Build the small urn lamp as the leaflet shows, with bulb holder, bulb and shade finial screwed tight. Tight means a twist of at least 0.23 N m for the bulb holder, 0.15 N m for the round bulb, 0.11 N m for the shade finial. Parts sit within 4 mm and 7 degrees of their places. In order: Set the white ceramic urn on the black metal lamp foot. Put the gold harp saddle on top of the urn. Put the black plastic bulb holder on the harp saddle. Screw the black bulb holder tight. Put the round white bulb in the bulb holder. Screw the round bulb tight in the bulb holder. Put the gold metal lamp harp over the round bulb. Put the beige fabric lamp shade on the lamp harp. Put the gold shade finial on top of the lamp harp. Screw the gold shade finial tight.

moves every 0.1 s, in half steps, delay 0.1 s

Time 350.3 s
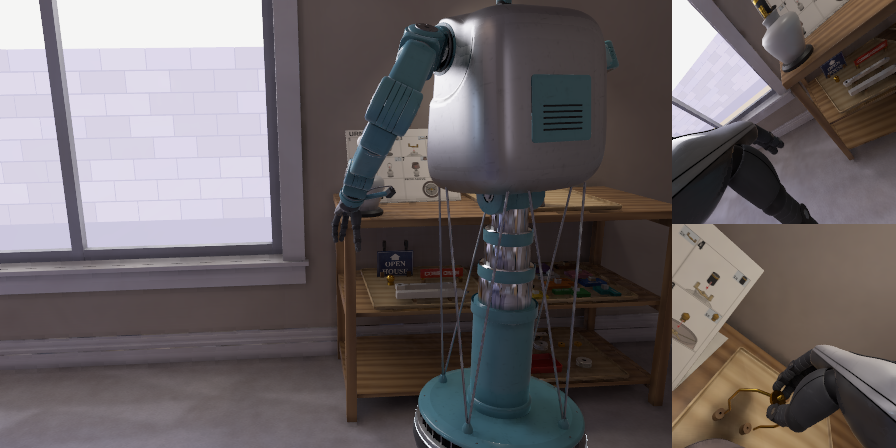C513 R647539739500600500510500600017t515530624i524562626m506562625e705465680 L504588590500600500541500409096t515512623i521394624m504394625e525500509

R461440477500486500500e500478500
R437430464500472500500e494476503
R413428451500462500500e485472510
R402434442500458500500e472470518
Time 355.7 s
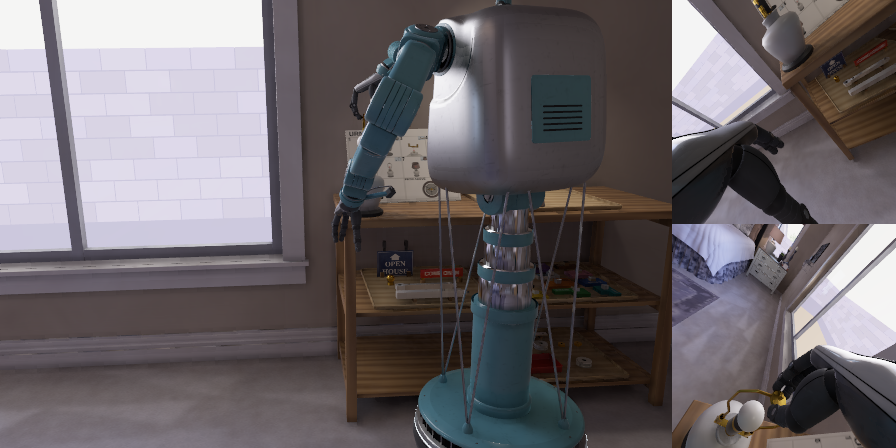C513 R519506682495600499404495527017t514530624i524561626m506562625e617459685 L504588589500600500541500409096t515512623i521394624m504394625e525500509

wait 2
R500502500i499494498m500495498
R498504500500498500500t501508499
R498504500
R498504502498498500500
R500506502t502510497
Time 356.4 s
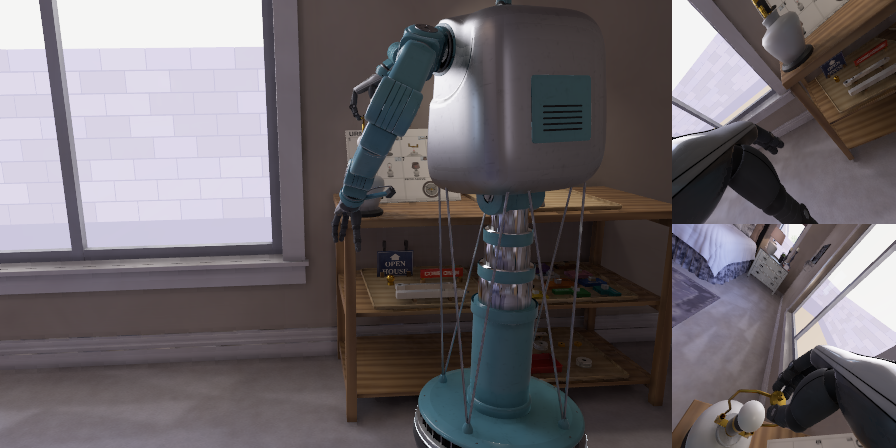C513 R519507683495600498403496526017t514529625i523561625m506561625e617460685 L504588589500600500541500409096t515512623i521394624m504394625e525500509

R500508502
R500506500
R500504500
hold
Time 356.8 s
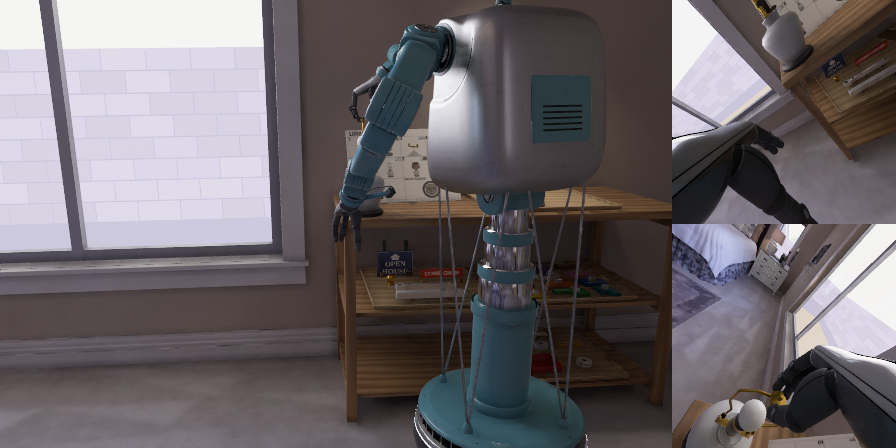C513 R519509683495600498403495526017t515529624i524561625m506561625e617461685 L504588589500600500541500409096t515512623i521394624m504394625e525500509

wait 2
R500496498
R500492498
R500488498
R500484500
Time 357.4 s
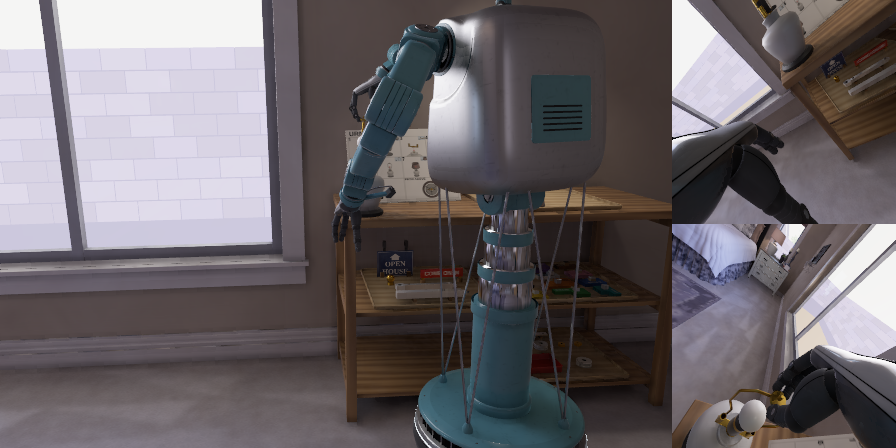C513 R519508682495600498403495526017t515529624i524561625m506561625e617460685 L504588589500600500541500409096t515512623i521394624m504394625e525500509

R500486502
R498490502
R498494500
R500496498t500509498
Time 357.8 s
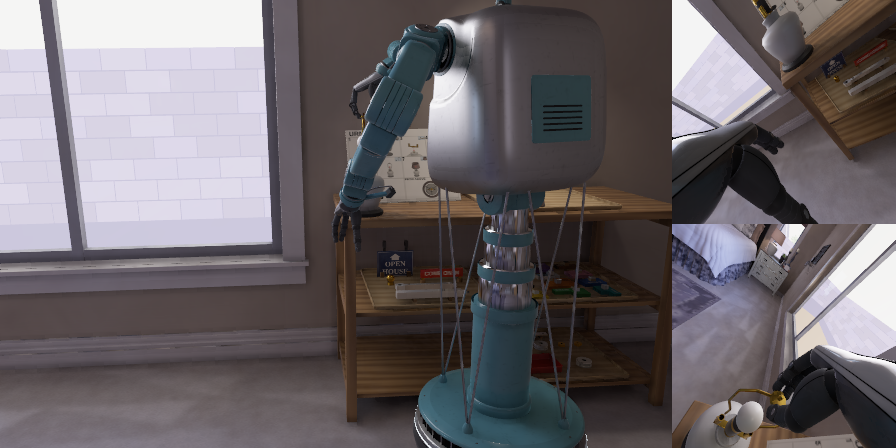C513 R518505683495600498403496526017t515529624i524561625m506561625e617460685 L504588589500600500541500409096t515512623i521394624m504394625e525500509

hold
hold
hold
R502502500500500498500
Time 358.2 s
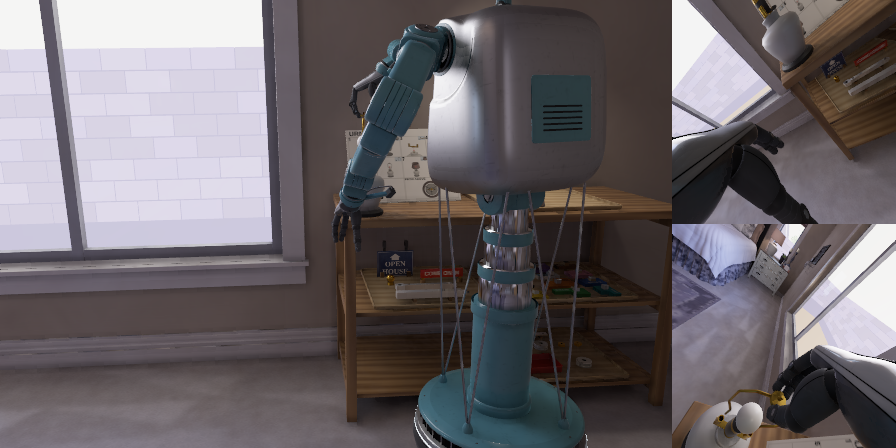C513 R518505683495600498403496526017t514529624i523561625m506561625e617459685 L504588590500600500541500409096t515512623i521394624m504394625e525500509

R502504498499500496500
R502506498499500496500
R502506498499500496500
R502506500
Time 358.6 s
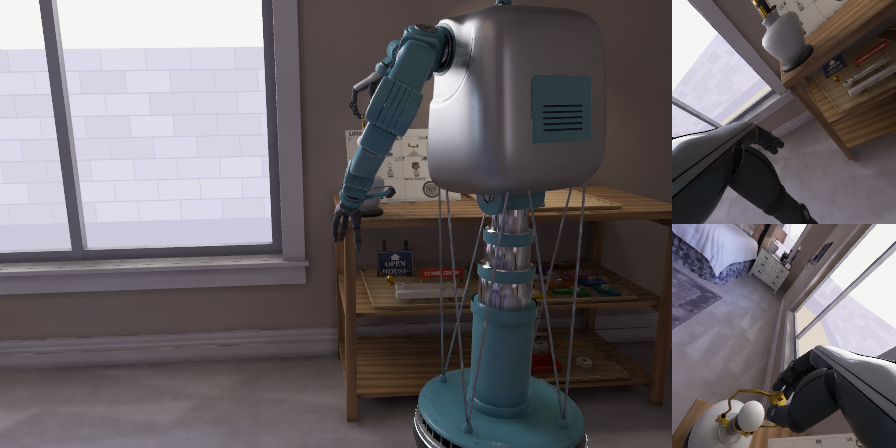C513 R519506682497600498403498526017t514529624i523561625m506561625e616460684 L504588589500600500541500409096t515512623i521394624m504394625e525500509

R500504500
hold
hold
hold
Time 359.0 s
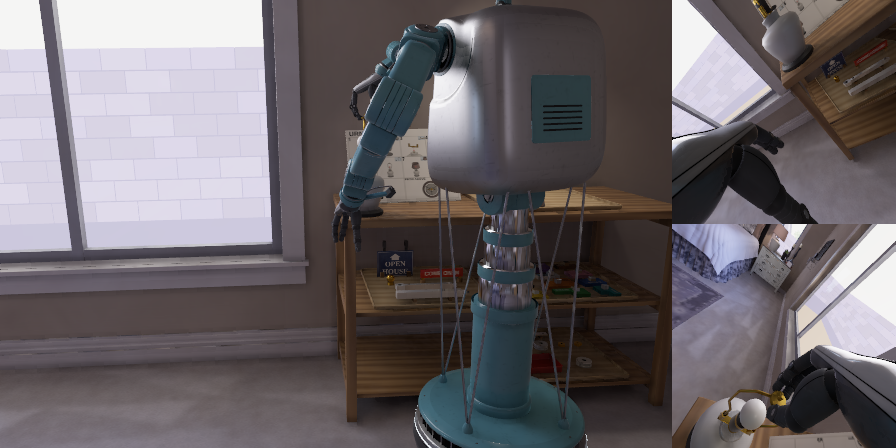C513 R519507682498600497403499526017t514529624i523561625m506561625e616460684 L504588590500600500541500409096t515512623i521394624m504394625e525500509

R500500500
R498502500500502500500
R498504500
R498504500500502498500
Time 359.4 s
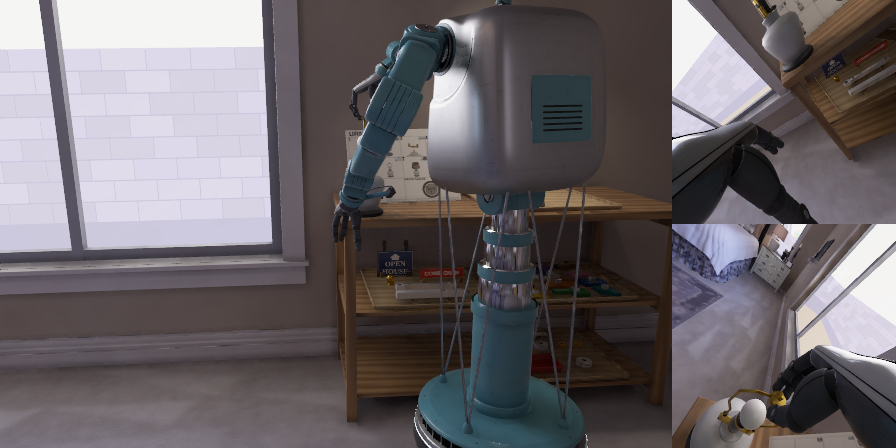C513 R519507682498600498404499526017t514529624i523561625m506561625e616460684 L504588590500600500541500409096t515512623i521394624m504394625e525500509

R498504502
R498506500
hold
R500504500
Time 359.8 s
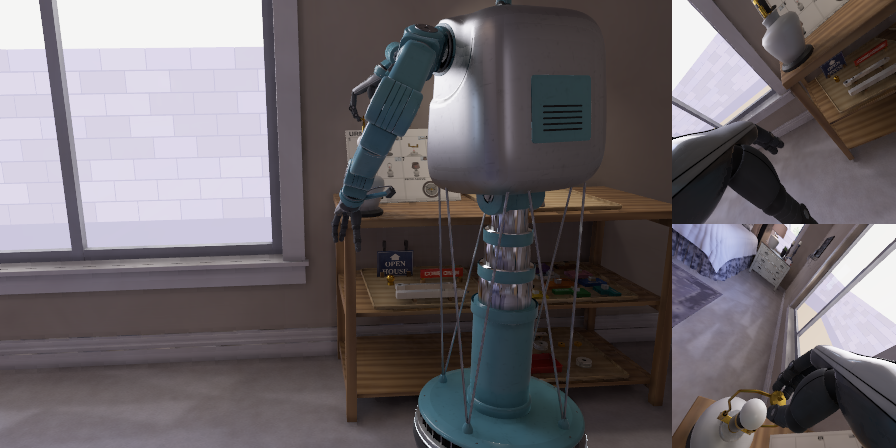C513 R518508682499600497404499527017t514529624i523561625m506561625e615461684 L504588589500600500541500409096t515512623i521394624m504394625e525500509

hold
hold
hold
R502506500502502500500
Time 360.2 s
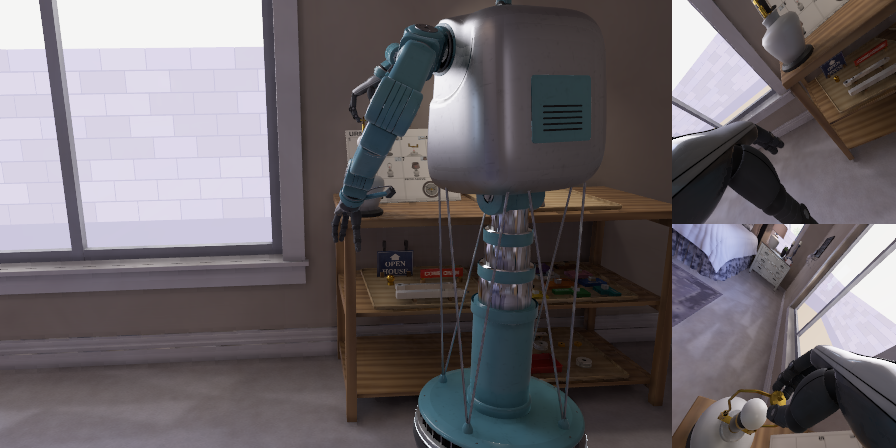C513 R518509682499600497404499527017t514529624i523561625m506561625e615461684 L504588590500600500541500409096t515512623i521394624m504394625e525500509

R502512500
R502518500502500498500
R502520500502500498500
R502514500
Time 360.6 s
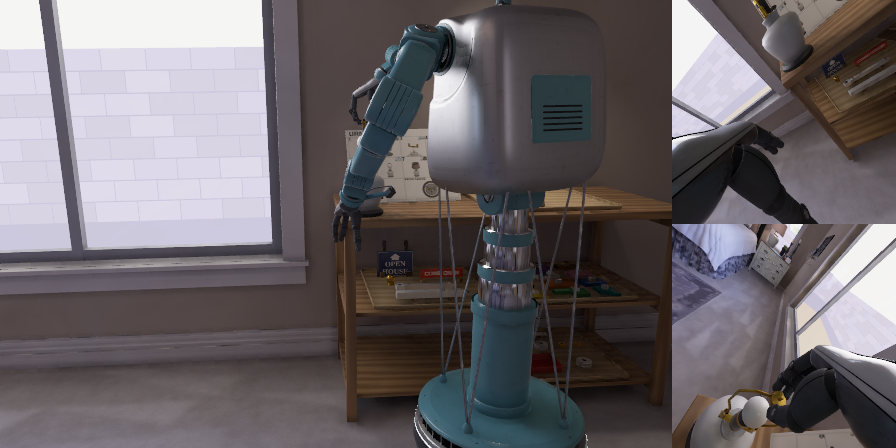C513 R519512682500600499404500528017t514529624i523561625m506561625e615462684 L504588589500600500541500409096t515512623i521394624m504394625e525500509

R500508500502500500500
hold
hold
hold
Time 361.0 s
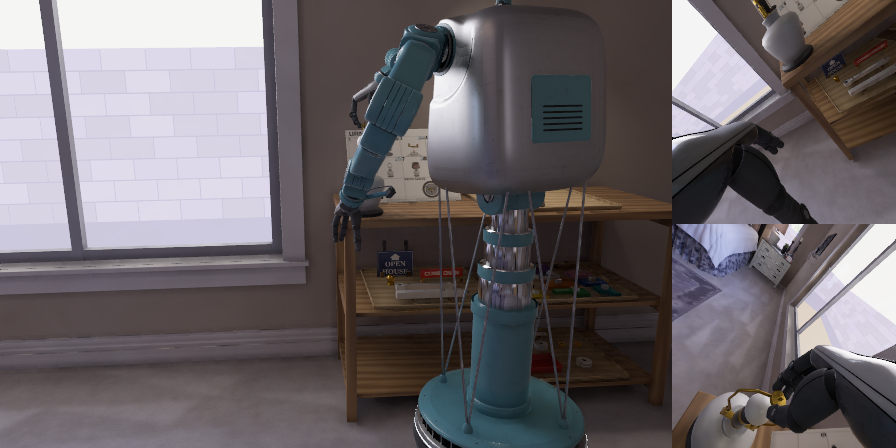C513 R519513682500600500404500528019t514527625i524561626m506561625e615462684 L504588589500600500541500409096t515512623i521394624m504394625e525500509

Rt501505499i500497499m500498499
Rt499500500i500499500m500499500
Rt500499500i500501500m500501500
Rt500499500i500502500m500502500
Rt500498500i500503500m500503500
Rt500497500i500503500m500503500
Rt500492500i500510500m500509500
Rt501489500i500513500m500513500
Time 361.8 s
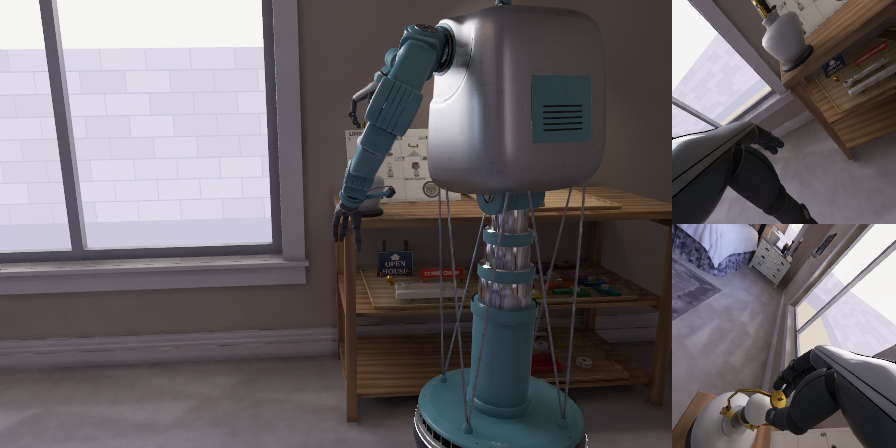C513 R519513683500600500404500528028t514524625i524566626m506566625e615462684 L504588589500600500541500409096t515512623i521394624m504394625e525500509

Rt501492500i500511500
Rt501496500
hold
hold
hold
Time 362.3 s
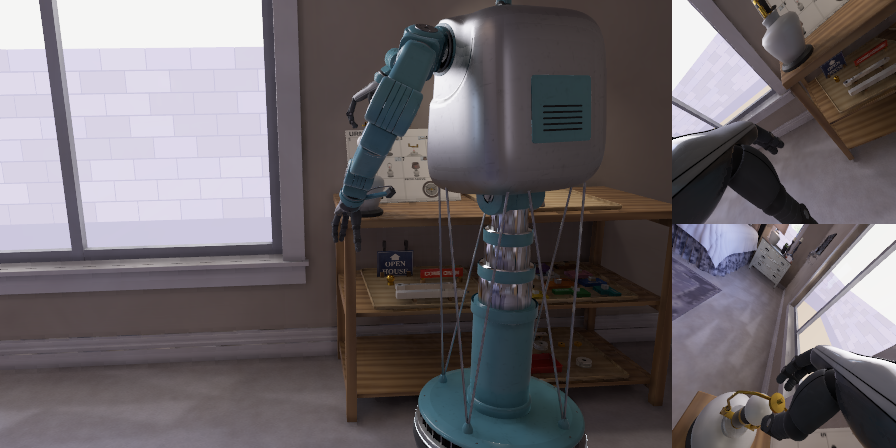C513 R519513682500600500404500528046t515516625i524577626m506577625e615462684 L504588589500600500541500409096t515512623i521394624m504394625e525500509

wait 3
R500482502
R502460502e502474500
R519438504e517460508
R541432507500504500500e541456519
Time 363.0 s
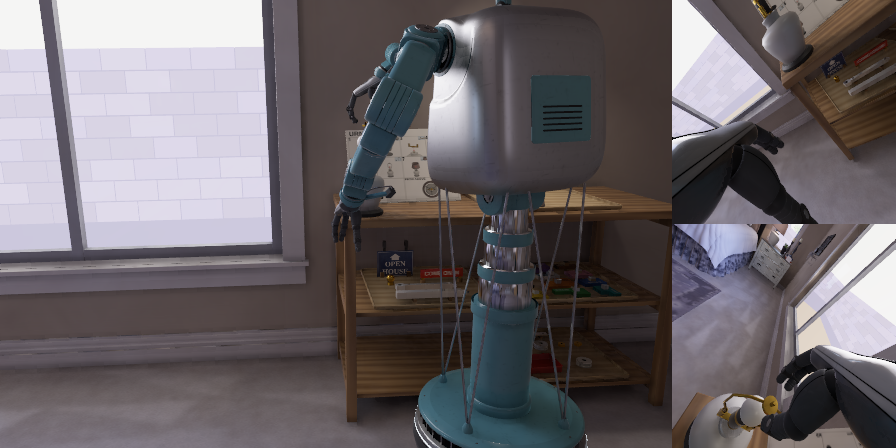C513 R520506683500600500404500528046t515516625i524577626m506577625e616458684 L503588589500600500541500409096t515512623i521394624m504394625e525500508

R581452516500516500500e575460535
R614482524500528500500e598470542
R631502528500534498500e614478540
R635514527498534498500e615488532
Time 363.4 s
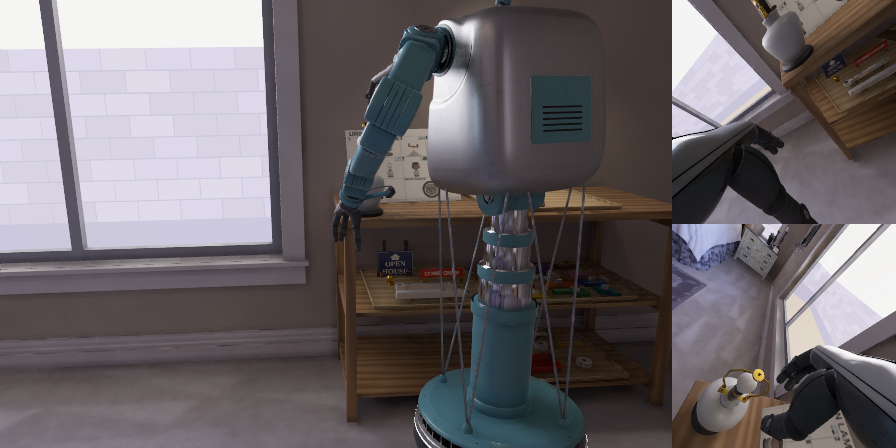C513 R541500687499600500410499544046t515516625i524577626m506577625e635451692 L504588590500600500541500409096t515512623i521394624m504394625e525500509

R633526527498534498500e612500524
R631532528500534498500e611506516
R628538526500536498500e608514508
R626536524500536498500e605518501
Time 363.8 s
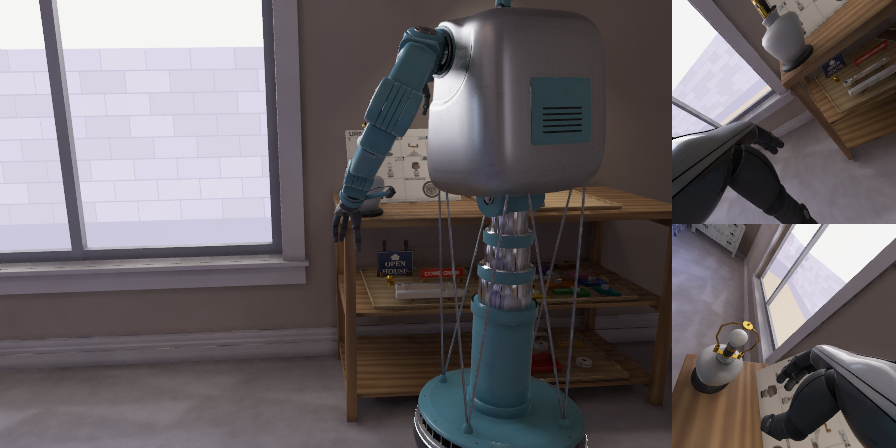C513 R569506693499600500424499564046t515516625i524577626m506577625e659452696 L504588589500600500541500409096t515512623i521394624m504394625e525500508

R628538522498534498500e606518490
R628542524498534498500e609522484
R628544526500534498500e606526474
R626546526499534496500
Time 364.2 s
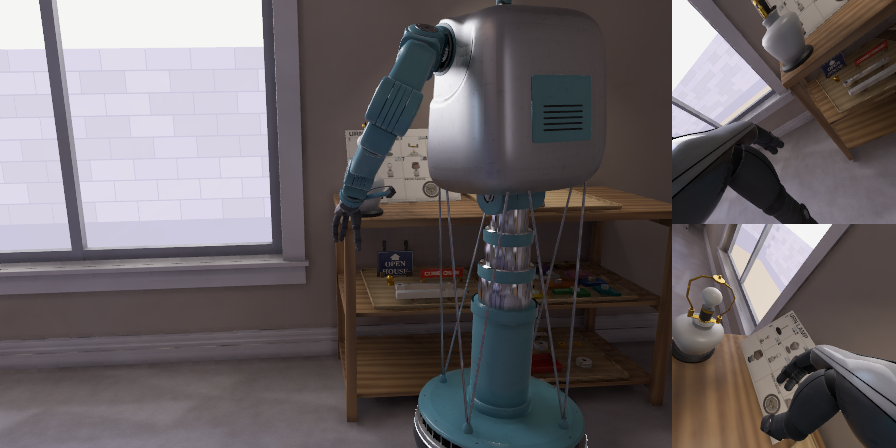C513 R596514698499600500442500581046t515516625i524577626m506577625e682457692 L504589589500600500541499409096t515512623i521394624m504394625e525500508

R624542522500534498500
R624550520500534498500
R622552523500534498500
R622556523500534498500
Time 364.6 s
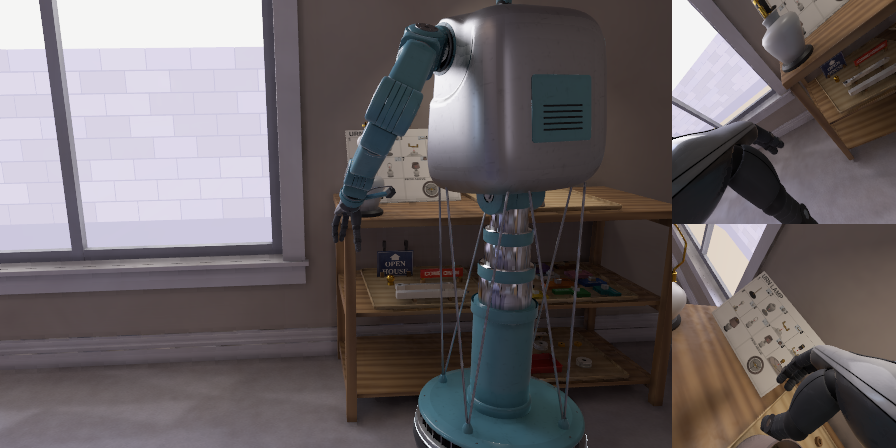C513 R621524702499600500464500593046t515516625i524577626m506577625e704465681 L504588590500600500541500409096t515512623i521394624m504394625e525500509

R620560523500536498500
R616568523500534500500
R604576525500530500500
R587578521500524498500
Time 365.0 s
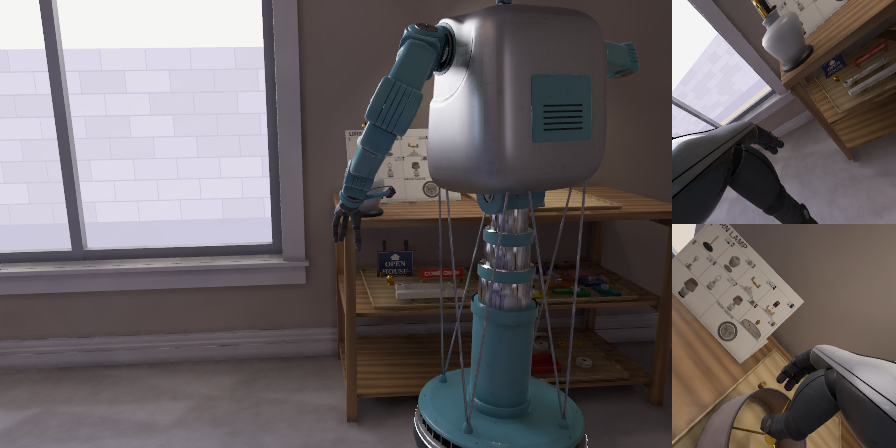C513 R646538707499600500487500599046t515516625i524577626m506577625e718470666 L504588589500600500541500409096t515512623i521394624m504394625e525500509

R558566513
R531550504
R512530502
hold
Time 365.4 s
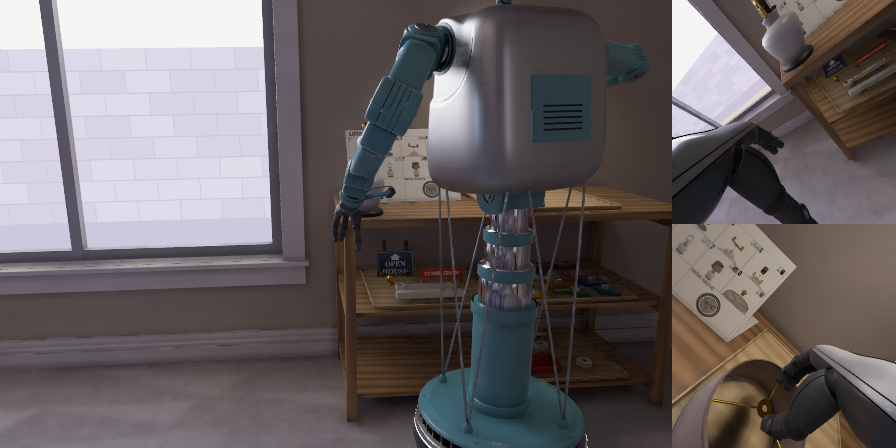C513 R654549709500600499492501600046t515516625i524577626m506577625e720472663 L504588589500600500541500409096t515512623i521394624m504394625e525500509

hold
hold
hold
R500508498500502500500
R499516496
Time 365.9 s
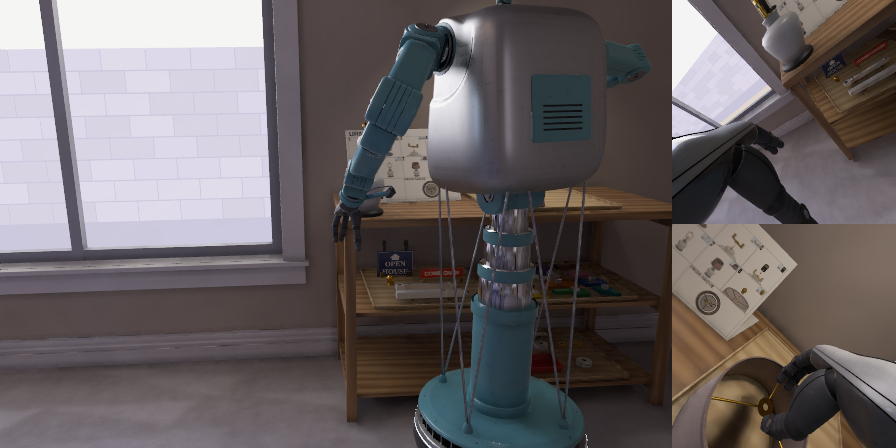C513 R654550709500600500493500600046t515516625i524577626m506577625e720472664 L504588589500600500541500409096t515512623i521394624m504394625e525500509

R501528494500502502500
R501534494502502502500
R501530496
R498518500
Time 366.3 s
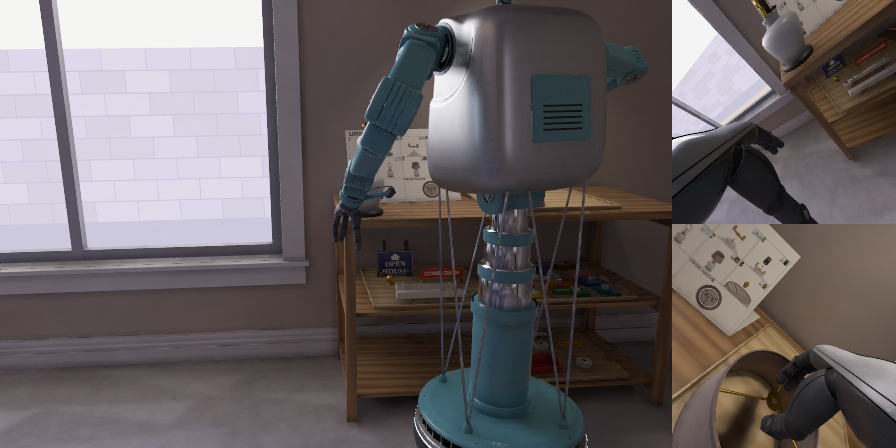C513 R654556708500600500494500600046t515516625i524577626m506577625e719473665 L504588589500600500541500409096t515512623i521394624m504394625e525500509

R498508500
hold
hold
R498502500m501501501
R498504498498500498500t500505500i500497500m501498501
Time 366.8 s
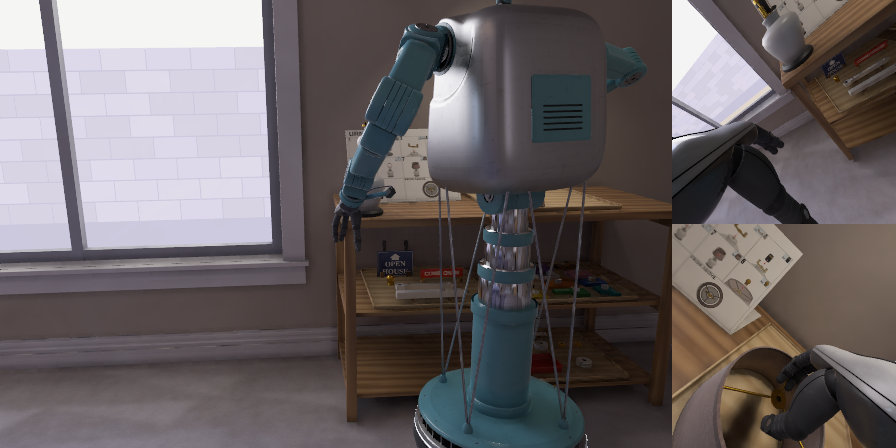C513 R654557708500600501494499600046t515516625i524577626m506577625e718474666 L504588589500600500541500409096t515512623i521394624m504394625e525500509

Rt500507500i500495500m501495500
Ri500494500m500494500
Rt500505500i500494500m500494500
Rt500504500i500494500m500494500
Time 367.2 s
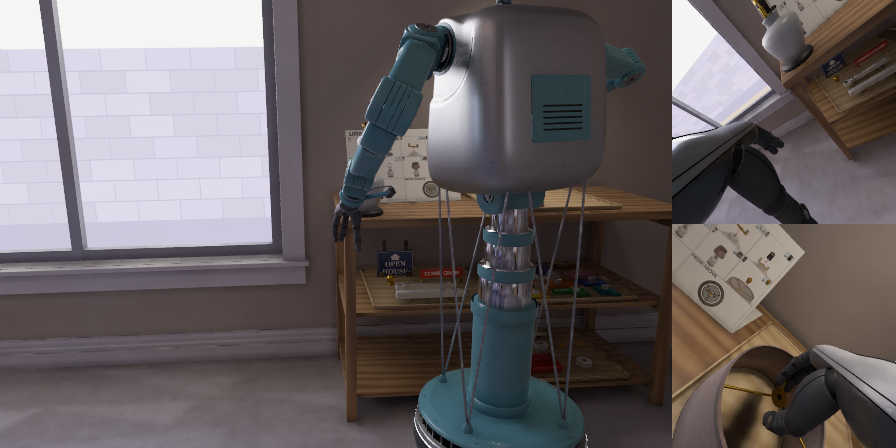C513 R654557707500600500494500600035t515522625i524572626m507573626e718474667 L504588589500600500541500409096t515512623i521394624m504394625e525500509

Rt500505500i500494500m500494500
Rt500505500i500494500m500494500
Rt500505500i500494500m500494500
Rt500505500i500494500m500494500
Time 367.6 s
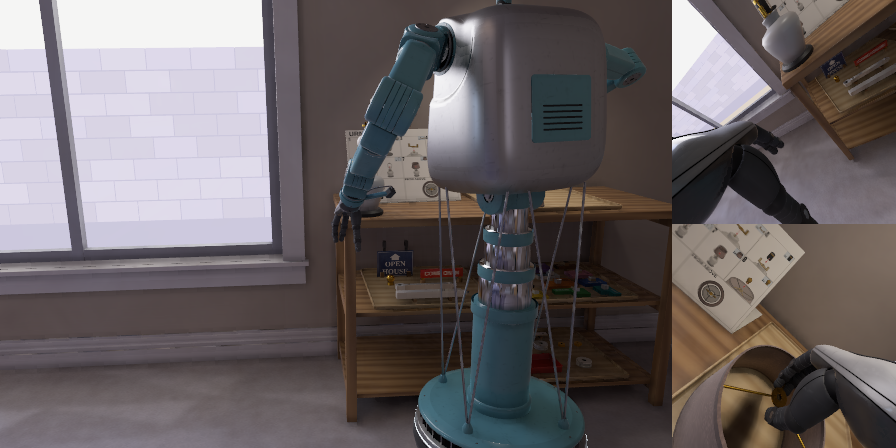C513 R654557708500600500494500600023t515528625i524565626m506566626e718474667 L504588589500600500541500409096t515512623i521394624m504394625e525500509

Rt500502500i500499500m500494500
Rt500503499i499498499m500498499
Rt500505498i499497499
hold
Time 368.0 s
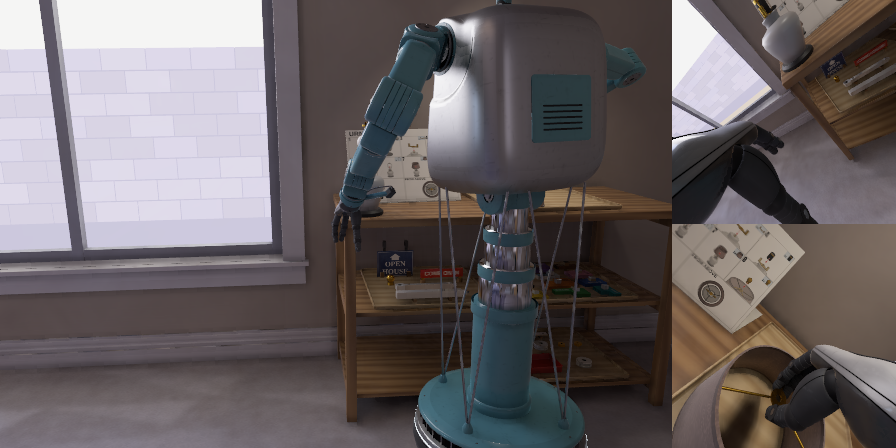C513 R654557707500600500494500600019t515529625i524563626m507562626e718474667 L504588590500600500541500409096t515512623i521394624m504394625e525500509

Rm500498499
hold
hold
R500494500
R500488500
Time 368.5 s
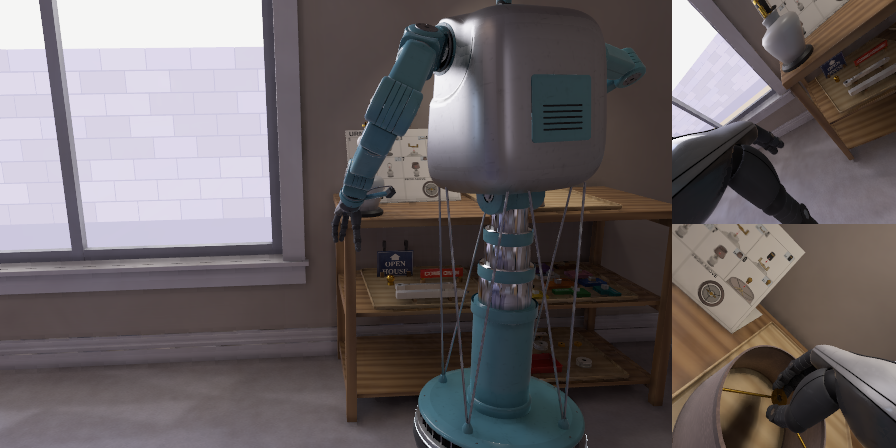C513 R654557707500600500494500600019t515529624i524562626m507563626e718474666 L504588590500600500541500409096t515512623i521394624m504394625e525500509

R500472502
R500462502
R500462500
R500470500
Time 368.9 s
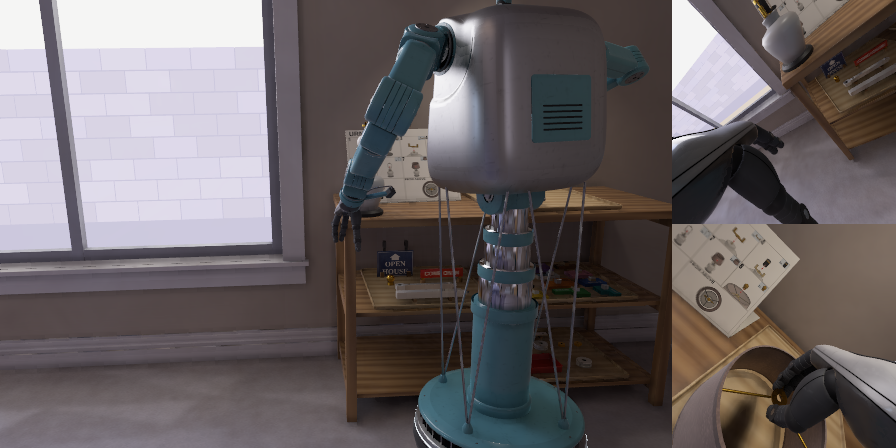C513 R654551708500600500494500600018t515529624i524562626m507563626e720472664 L504588589500600500541500409096t515512623i521394624m504394625e525500509

R500484500
R500494500
hold
hold
